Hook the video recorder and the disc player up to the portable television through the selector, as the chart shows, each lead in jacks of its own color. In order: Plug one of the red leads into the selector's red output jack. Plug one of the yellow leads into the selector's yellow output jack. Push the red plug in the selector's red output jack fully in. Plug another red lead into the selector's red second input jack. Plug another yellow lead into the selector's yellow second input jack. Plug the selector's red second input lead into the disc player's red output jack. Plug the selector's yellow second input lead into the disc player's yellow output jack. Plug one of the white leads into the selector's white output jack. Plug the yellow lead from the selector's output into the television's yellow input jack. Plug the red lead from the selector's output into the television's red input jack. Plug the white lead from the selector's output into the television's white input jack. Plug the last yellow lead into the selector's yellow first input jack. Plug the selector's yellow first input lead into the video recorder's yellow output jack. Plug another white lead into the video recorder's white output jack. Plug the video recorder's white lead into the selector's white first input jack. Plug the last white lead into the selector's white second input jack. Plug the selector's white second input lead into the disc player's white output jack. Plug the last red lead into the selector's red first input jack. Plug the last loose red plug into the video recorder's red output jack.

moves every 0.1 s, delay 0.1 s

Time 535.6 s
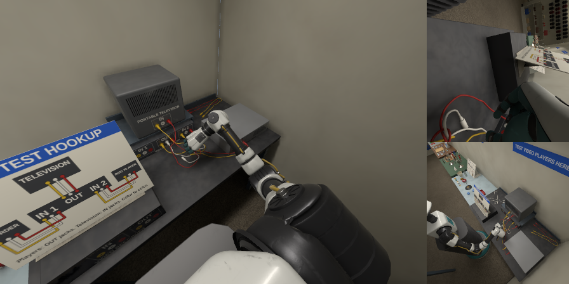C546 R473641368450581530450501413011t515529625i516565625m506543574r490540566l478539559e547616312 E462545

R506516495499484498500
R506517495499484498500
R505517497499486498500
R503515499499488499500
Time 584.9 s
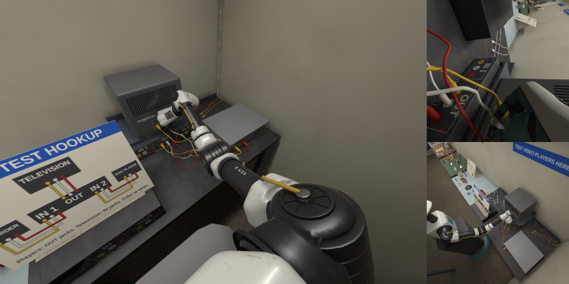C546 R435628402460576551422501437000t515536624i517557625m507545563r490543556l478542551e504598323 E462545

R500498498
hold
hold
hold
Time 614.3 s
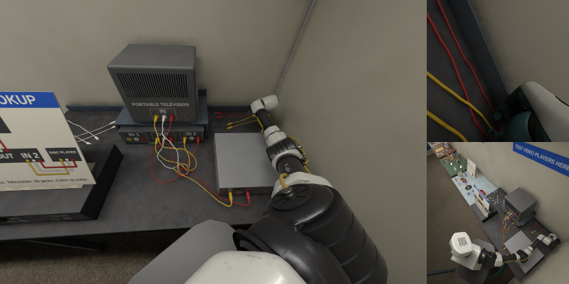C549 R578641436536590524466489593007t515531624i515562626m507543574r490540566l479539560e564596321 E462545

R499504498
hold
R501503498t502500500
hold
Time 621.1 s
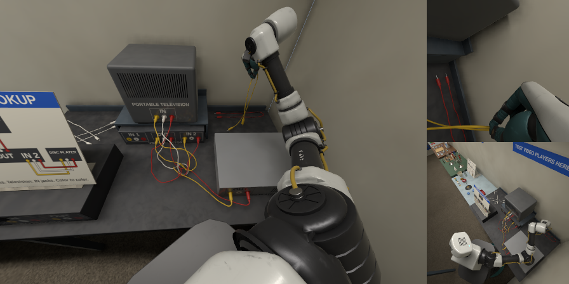C549 R544566405534591523444500583000t513539623i518546624m507545562r490543556l478542551e572577327 E462545

R490464489508496502500
R492464488509496502500
R491464489509496503500
R493464490510497503500
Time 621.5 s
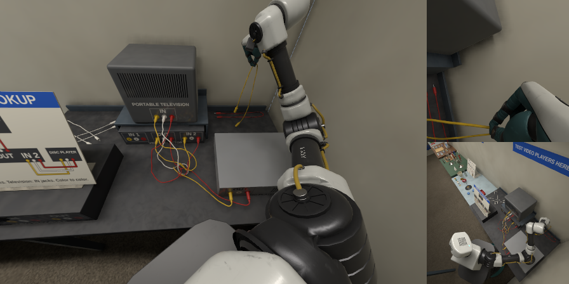C549 R540552401530589536439489579000t513539623i518546624m507545562r490543556l478542551e572574328 E462545

R492463491510497504500
R492463491511497504500
R492462491511497505500
R492463491511497505500
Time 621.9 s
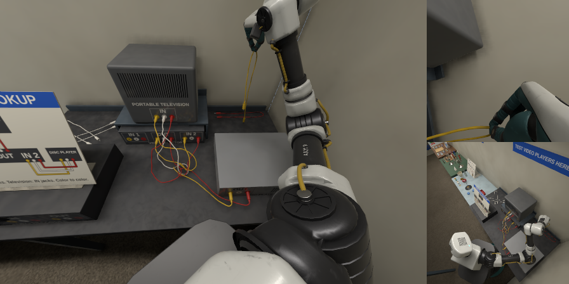C549 R537538398523584549437475573000t513539623i518546624m507545562r490543556l478542551e572571329 E462545

R492464491511496505500
R493468492509496505500
R495471493508497505500
R496478495506498504500
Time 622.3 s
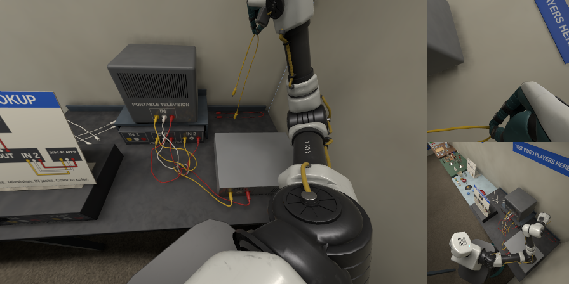C549 R534525396515578561436461566000t513539623i518546624m507545562r490543556l478542551e572567330 E462545

R496484496505499502500
R497490497
hold
R499497499
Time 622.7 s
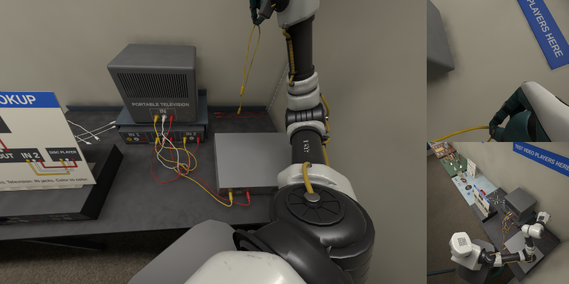C549 R533520395512575565436455563000t513539623i518546624m507545562r490543556l478542551e570567331 E462545

hold
R499497499501500500500
hold
hold
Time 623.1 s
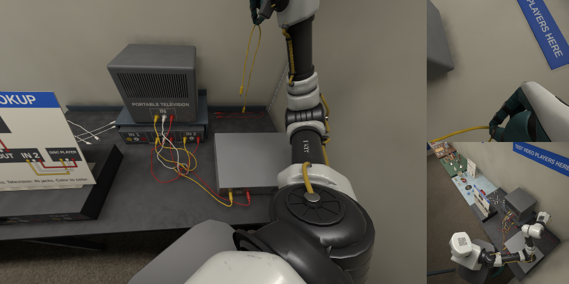C549 R533520395512574566436455562000t513539623i518546624m507545562r490543556l478542551e570567331 E462545

hold
hold
hold
hold
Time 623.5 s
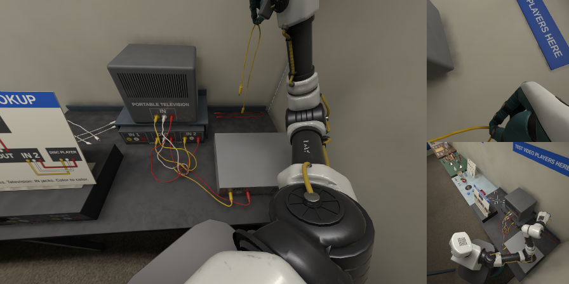C549 R533520395512574566436455562000t513539623i518546624m507545562r490543556l478542551e570567331 E462545

hold
hold
hold
hold
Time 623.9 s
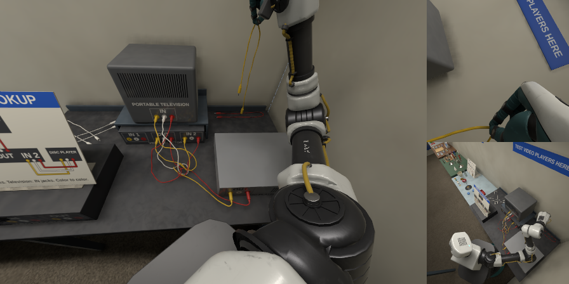C549 R533520395512574566436455562000t513539623i518546624m507545562r490543556l478542551e570567331 E462545

hold
hold
hold
hold
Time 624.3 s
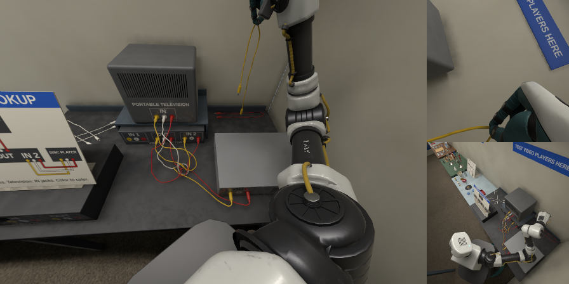C549 R533520395512574566436455562000t513539623i518546624m507545562r490543556l478542551e570567331 E462545

hold
hold
hold
hold
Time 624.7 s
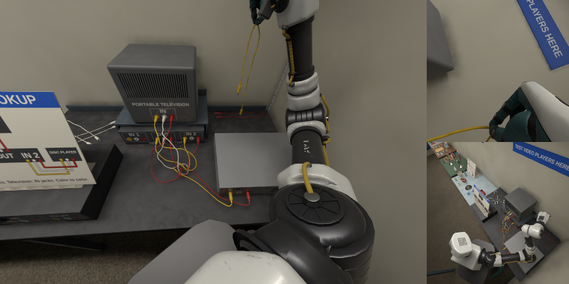C549 R533520395512574566436455562000t513539623i518546624m507545562r490543556l478542551e570567331 E462545

hold
hold
hold
hold
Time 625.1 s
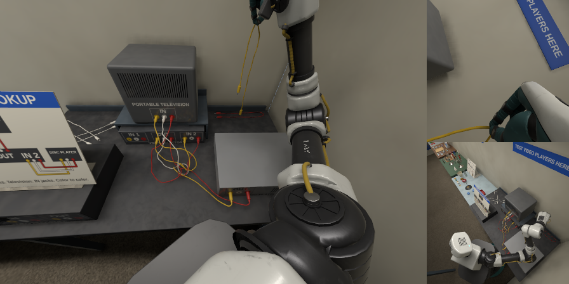C549 R533520395512574566436455562000t513539623i518546624m507545562r490543556l478542551e570567331 E462545

hold
hold
hold
hold
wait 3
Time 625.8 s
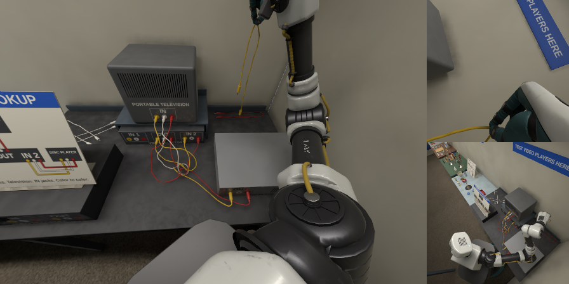C549 R533520395512574566436455562000t513539623i518546624m507545562r490543556l478542551e570567331 E462545

hold
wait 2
R498494499e500497500
R499489498e498493500
R499486498e498490499
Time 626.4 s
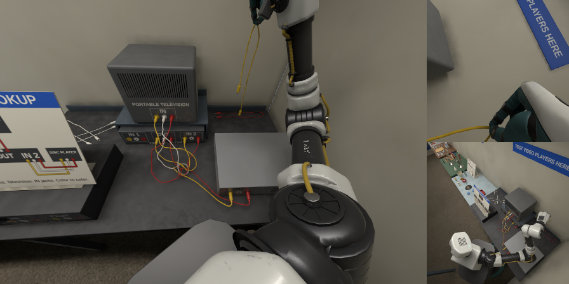C549 R533520395512574566436455562000t513539623i518546624m507545562r490543556l478542551e569567331 E462545

R499490498e501492498
R498495499e502496498
R498497500e503499498
R499496499e503498499
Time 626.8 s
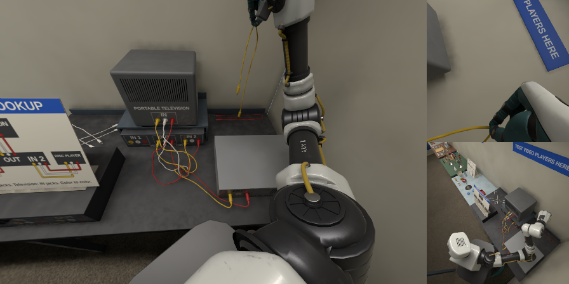C548 R532520396512574566436455562000t513539623i518546624m507545562r490543556l478542551e567568332 E462545

R499494498e503497499
R499494498e503496499
R499492498e503495498
R499493498e503495498
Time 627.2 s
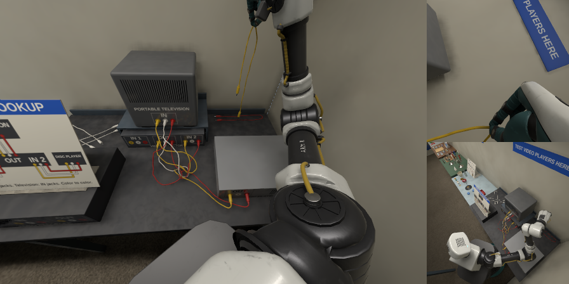C548 R532520397512574566436455562000t513539623i518546624m507545562r490543556l478542551e566568333 E462545

R499492498e503494498
R499493499e503494498
R499492499e503494498
R499493499e503495498
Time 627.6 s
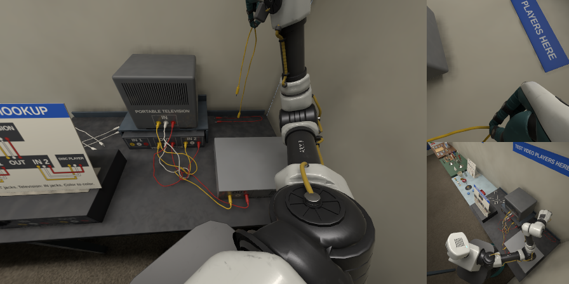C548 R531520397512574566436455562000t513539623i518546624m507545562r490543556l478542551e565568333 E462545

R499493498e503495499
R499494498e503496499
R499494498e503496499
Re503496498
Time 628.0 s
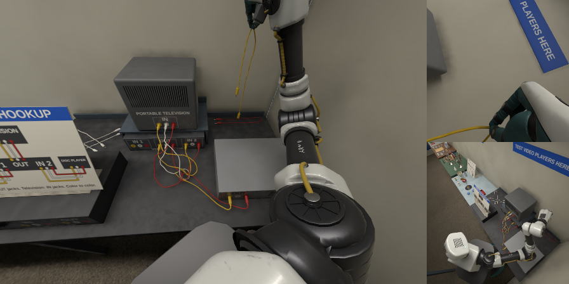C548 R531521398512574566436455562000t513539623i518546624m507545562r490543556l478542551e564568334 E462545

R499496499
R499497499
hold
hold
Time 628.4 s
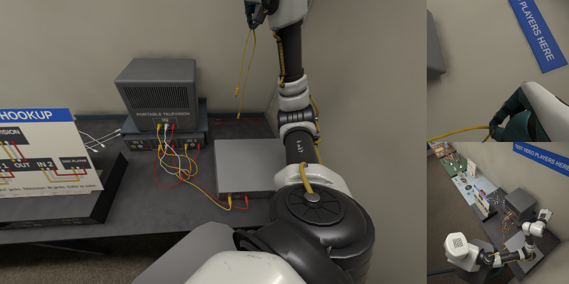C548 R531521398512574566436455562000t513539623i518546624m507545562r490543556l478542551e564568334 E462545

B500502499
B502507497
B504516493
B507526489
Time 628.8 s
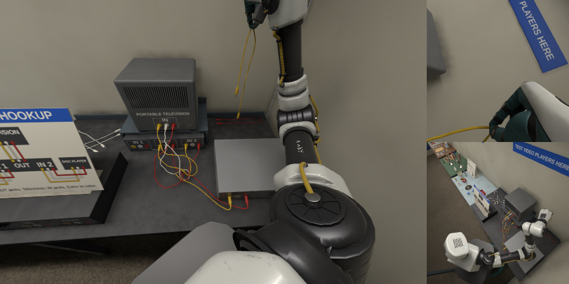C548 R531521398512575566436455562000t513539623i518546624m507545562r490543556l478542551e562568334 E462545

B509536486
B511544482
B513552479
B515557476
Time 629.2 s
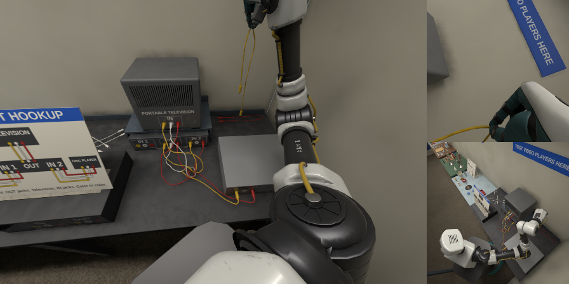C548 R530521397512574566436455562000t513539623i518546624m507545562r490543556l478542551e561569334 E462545

B517563474
B518566472
B519569471
B519571471
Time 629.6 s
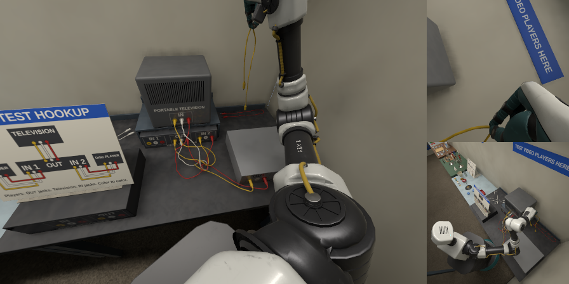C548 R530521398512574566436455562000t513539623i518546624m507545562r490543556l478542551e562568334 E462545

B519572471
B518570471
B518567472
B517564474
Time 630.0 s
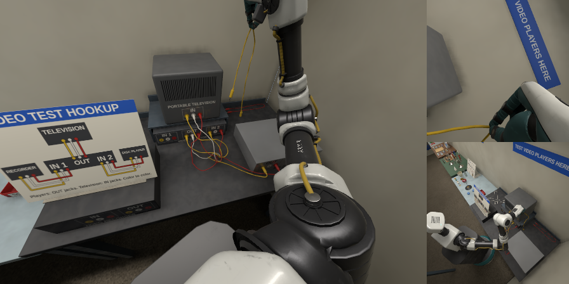C548 R531520398512574566436455562000t513539623i518546624m507545562r490543556l478542551e564568335 E462545

B515558476
B513552478
B512544481
B509536485
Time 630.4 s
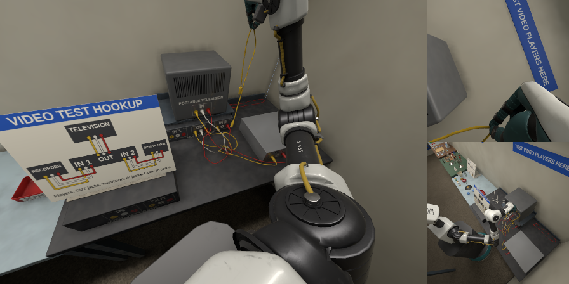C547 R531520399512574566436455562000t513539623i518546624m507545562r490543556l478542551e565568334 E462545

B507527489
B504517493
B502508497
hold
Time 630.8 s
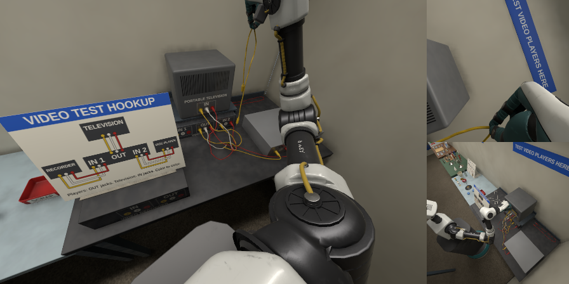C547 R532520399512574566436455562000t513539623i518546624m507545562r490543556l478542551e566568334 E462545

hold
hold
hold
hold
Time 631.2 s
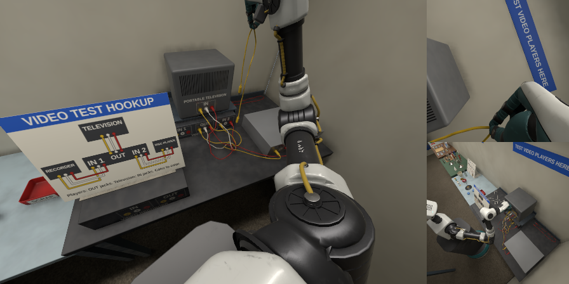C548 R531521398512575566436455562000t513539623i518546624m507545562r490543556l478542551e563568334 E462545

hold
hold
hold
hold
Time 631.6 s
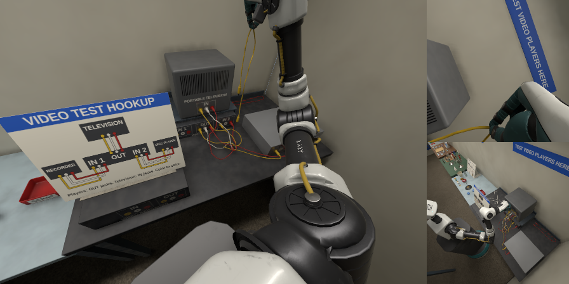C548 R531520398512574566436455562000t513539623i518546624m507545562r490543556l478542551e564568334 E462545

hold
hold
hold
hold
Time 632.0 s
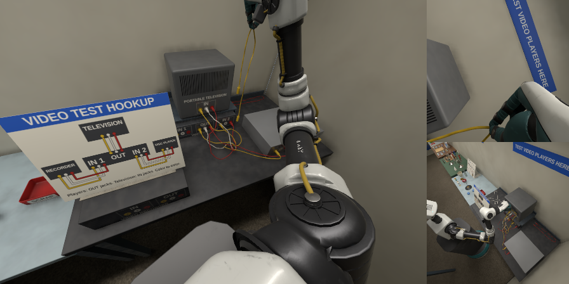C548 R531521398512574566436455562000t513539623i518546624m507545562r490543556l478542551e563568334 E462545

hold
hold
hold
hold
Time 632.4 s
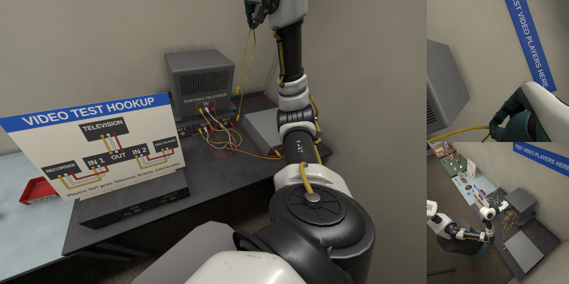C548 R531521398512574566436455562000t513539623i518546624m507545562r490543556l478542551e563568334 E462545

hold
hold
hold
hold
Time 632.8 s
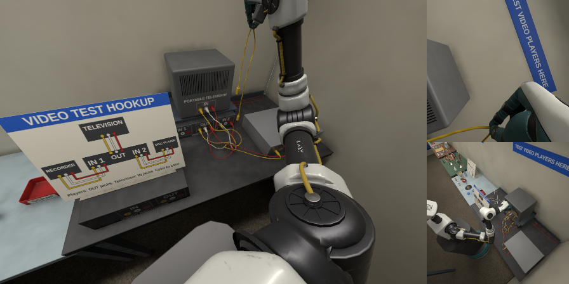C548 R531521398512574566436455562000t513539623i518546624m507545562r490543556l478542551e563568334 E462545

hold
hold
hold
hold
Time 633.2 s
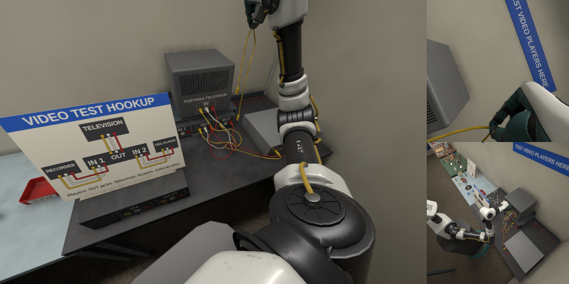C548 R531521398512574566436455562000t513539623i518546624m507545562r490543556l478542551e563568334 E462545

hold
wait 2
R499497498
R499492498e504495498
R500484497e503487498
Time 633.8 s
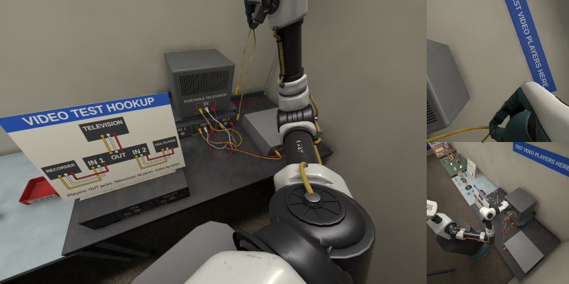C548 R531521398512574566436455562000t513539623i518546624m507545562r490543556l478542551e563568334 E462545

R500475497e500479498
R499472498e498476498
R498474499e501477497
R498481500e505482496
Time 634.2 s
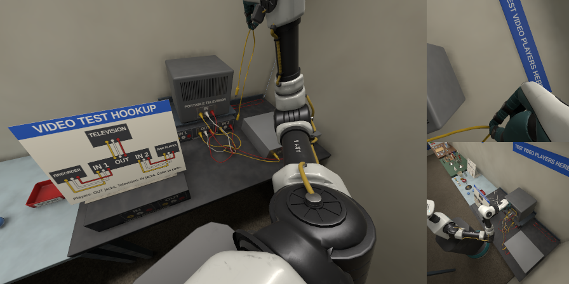C547 R530520399511574566436455562000t513539623i518546624m507545562r490543556l478542551e560569336 E462545

R498491500e506491496
hold
hold
hold
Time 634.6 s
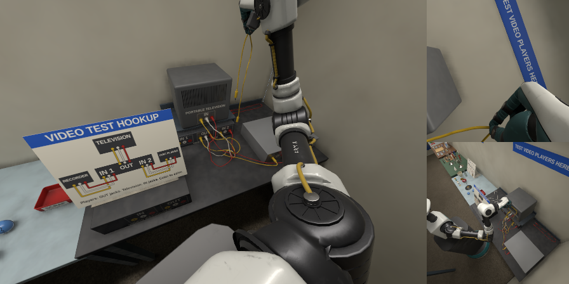C546 R528522401512574566436455562000t513539623i518546624m507545562r490543556l478542551e559570337 E462545

hold
hold
R495497494501499499500
R491497489502497497500
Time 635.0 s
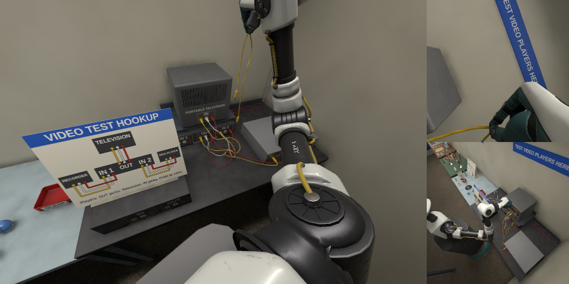C546 R528521401512574566436455562000t513539623i518546624m507545562r490543556l478542551e559570337 E462545

R486497483503495495500
R484497479503494494500
R482497476503494493500
R481498475504493492500
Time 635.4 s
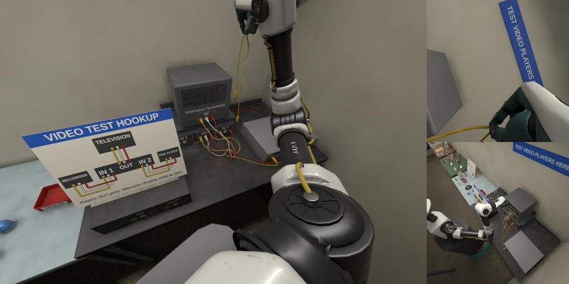C546 R524521396512571569430457557000t513539623i518546624m507545562r490543556l478542551e558571337 E462545

R478500475504492493500
R477502478504491494500
R474502483504491496500
R473503486503490497500
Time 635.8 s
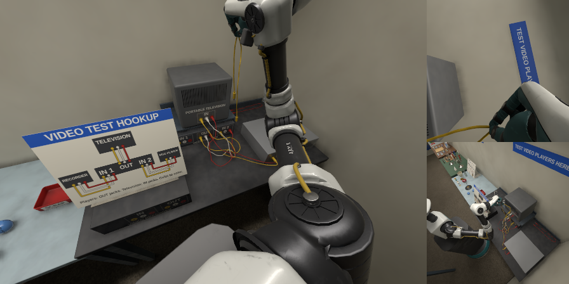C546 R516522387511566574421461547000t513539623i518546624m507545562r490543556l478542551e554573338 E462545

R471504488502489498500
R472504489503489499500
R471504489503489500500
R472504488502489501500
